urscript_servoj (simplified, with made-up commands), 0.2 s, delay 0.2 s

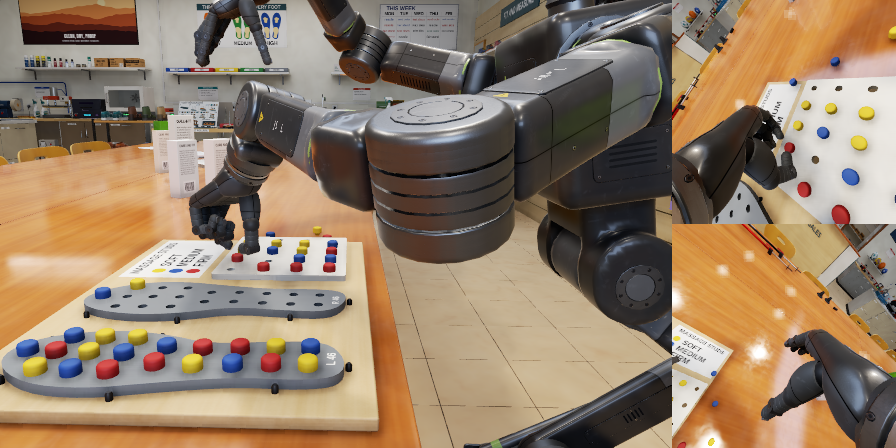R joints 112 27 -64 86 -113 102 -129, 582 -118 323, 0 0 -100, 100 0 0, 96, tips 15 -12 123, 21 106 124, 4 106 125, -13 107 122, -28 104 102. L joints 77 43 -70 107 61 -64 23, 533 107 30, 0 0 -100, -78 63 0, 11, tips 18 -28 106, 18 -66 108, 6 -43 74, -10 -40 66, -21 -39 60. Torso joints 180. Camera 346 770 230, 6 -97 -22, -100 -6 1
right: servoj([1.9613, 0.4665, -1.1134, 1.4958, -1.9742, 1.7814, -2.2435])
right: rq_move(0)
right: set_thumb([0.015, -0.012, 0.123])
right: set_index([0.021, 0.106, 0.124])
right: set_middle([0.004, 0.106, 0.125])
right: set_ring([-0.013, 0.107, 0.122])
right: set_little([-0.028, 0.104, 0.102])
left: servoj([1.3445, 0.7564, -1.2303, 1.8715, 1.0703, -1.1131, 0.4061])
left: rq_move(225)
left: set_thumb([0.018, -0.028, 0.106])
left: set_index([0.018, -0.066, 0.108])
left: set_middle([0.006, -0.043, 0.074])
left: set_ring([-0.010, -0.040, 0.066])
left: set_little([-0.021, -0.039, 0.060])
set_torso([0.180])

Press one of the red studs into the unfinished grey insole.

left: servoj([1.3293, 0.7523, -1.2367, 1.8703, 1.0516, -1.1015, 0.4118])
left: set_index([0.017, -0.066, 0.108])
left: set_ring([-0.010, -0.041, 0.065])
left: set_little([-0.021, -0.039, 0.059])
